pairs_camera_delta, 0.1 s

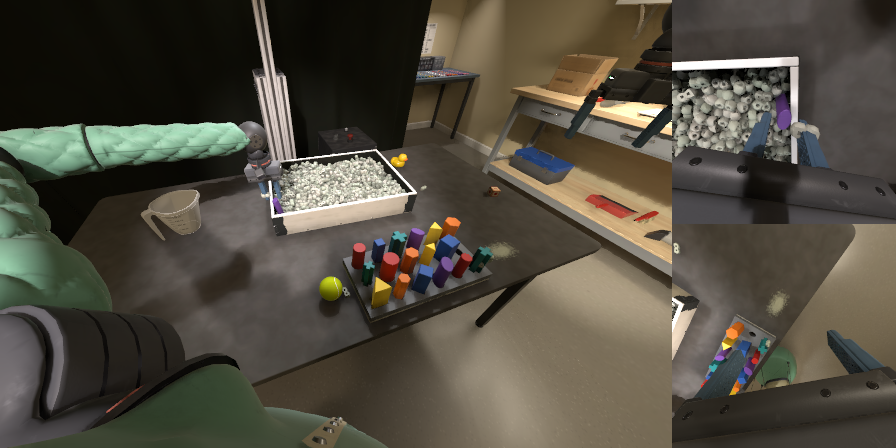R 595 -194 496, 0 74 68, 91 28 -30, 110. L -224 -102 800, 12 73 67, -99 8 8, 34. Base. Head 24 42. Camera 595, 0 -74 -68

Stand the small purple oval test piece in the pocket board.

R: position x=+0 y=+0 z=+0 rotation rx=+0.0 ry=-0.1 rz=+0.1 | L: position x=+2 y=+9 z=+9 rotation rx=+0.0 ry=+0.7 rz=-1.1 | base forward=+0 left=+0 turn_left=+0.0
